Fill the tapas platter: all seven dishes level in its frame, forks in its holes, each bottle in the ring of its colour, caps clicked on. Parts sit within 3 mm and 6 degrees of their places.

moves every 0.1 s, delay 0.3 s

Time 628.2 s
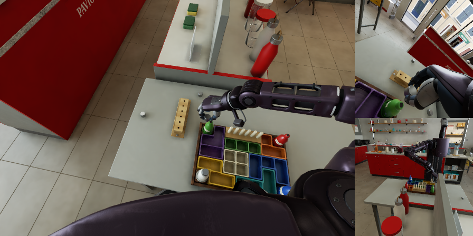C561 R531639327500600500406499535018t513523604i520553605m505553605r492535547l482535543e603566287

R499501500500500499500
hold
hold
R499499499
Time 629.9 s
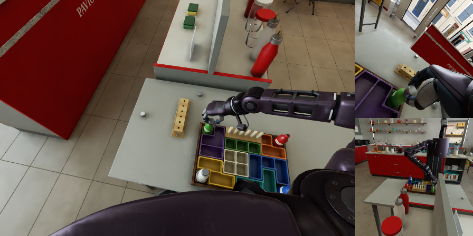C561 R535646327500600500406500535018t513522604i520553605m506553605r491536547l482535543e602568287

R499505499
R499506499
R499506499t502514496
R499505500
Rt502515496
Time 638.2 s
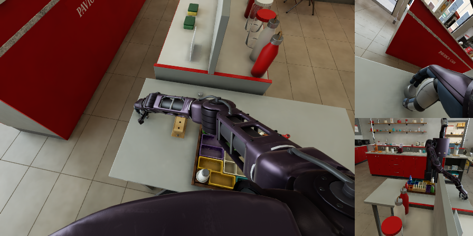C561 R459673350499600500425499566033t513516605i520562605m505562605r492534555l482532550e528599305

Rt499505500i500495500m500494500
Rt499505500i500495500m500494500
Rt499500500i500494500m500497500
Rt501505498i500498499m500497498
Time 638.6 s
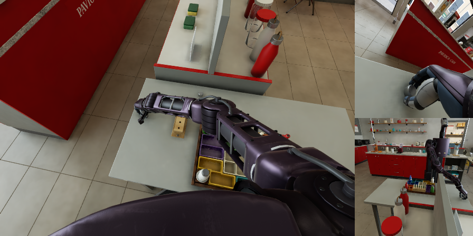C561 R459673350499600500425499566022t513521605i520556605m505555606r492534555l482532550e528599305

R499500499t502514496i499495498m500495497r500500498l500501499
Rt503522493i499493497m500492496l501500498
Ri498491497r500500497
Rt501519494i498490497m499491496l501500498
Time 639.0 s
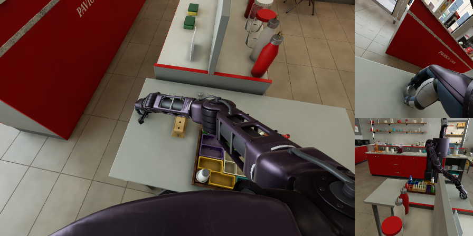C561 R459673350499600500425499566019t513521604i520554605m505553605r492534555l482533549e528599305

R500498499r500500498l501500498
R501491499r500500498
R505481498r500500498l500500498
R520465494e541487514
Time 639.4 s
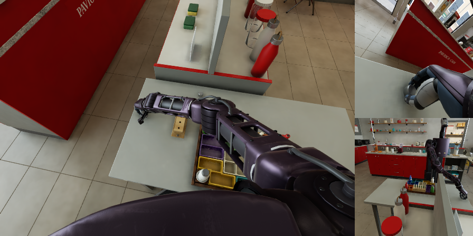C561 R459673350499600500425499566018t513523604i519554605m505552605r492534552l483533547e528599305

R538452490r500500498l500500498
R557443485
R568442482
R573445480r500501498l500501499
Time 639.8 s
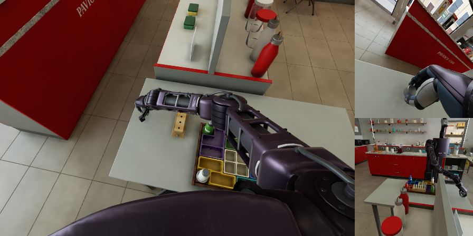C561 R466661349500600501425499566018t513523604i519554605m505552605r492534550l482533545e543594309

R575451479
R574468479499499499500e572466476
R574483480
R574495480
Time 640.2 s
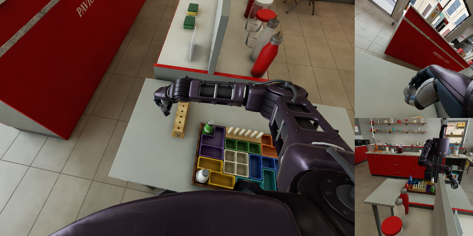C561 R489642343499600502425498567018t513523604i519554605m505552605r492534548l482533544e566587308

R574499480m500492497r499501499l500501500
R574501479
R573500480
R574500480
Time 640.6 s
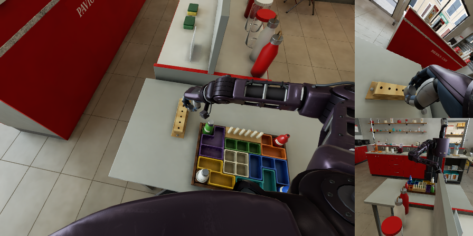C561 R517636336499600501425499566018t513523604i519554605m504552605r492534548l482534543e592575296

R572500481499500500500
R573500481
R572500481
R573500481
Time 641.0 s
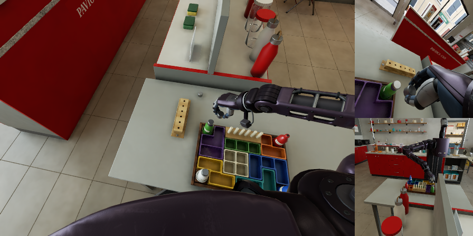C561 R546636329499600501425499566018t513523604i519554605m505552605r491535547l482535543e608564278

R574500481
R572499481
R569500482
R563505484
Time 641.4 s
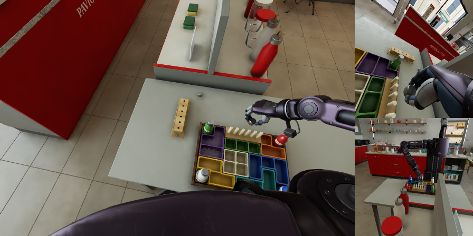C561 R578636320500600500425500566018t513523604i519554605m505552605r491535547l482535543e616552258

R554511487
R535515491
R517514496
R505509499
